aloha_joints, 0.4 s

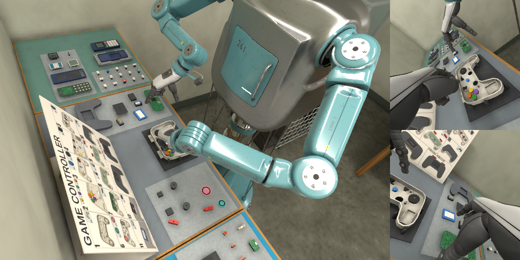R joints 41 42 -83 133 5 -102 100, 329 -161 68, 0 1 -100, 95 -31 0, 72, tips 15 -12 123, 15 105 124, 6 44 74. L joints 52 34 -70 97 73 -55 -29, 419 61 69, 0 0 -100, -17 99 0, 0, tips 35 -81 94, 30 -115 119, 5 -39 72. Torso joints 408. Base. Camera 687 462 756, -44 -49 -76, -84 52 15
[0.904, 0.597, -1.220, 1.696, 1.271, -0.959, -0.500, 0.00, 0.035, -0.081, 0.094, 0.030, -0.115, 0.119, 0.005, -0.039, 0.072, 0.713, 0.737, -1.456, 2.330, 0.093, -1.781, 1.747, 0.75, 0.015, -0.012, 0.123, 0.015, 0.105, 0.124, 0.006, 0.044, 0.074, 0.408, 0.000, 0.000, 0.000]

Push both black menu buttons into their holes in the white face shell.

[0.899, 0.588, -1.219, 1.680, 1.290, -0.951, -0.533, 0.00, 0.033, -0.079, 0.094, 0.029, -0.110, 0.121, 0.005, -0.040, 0.064, 0.713, 0.737, -1.456, 2.330, 0.093, -1.780, 1.747, 0.75, 0.015, -0.012, 0.123, 0.015, 0.106, 0.124, 0.006, 0.044, 0.074, 0.408, 0.000, 0.000, 0.000]
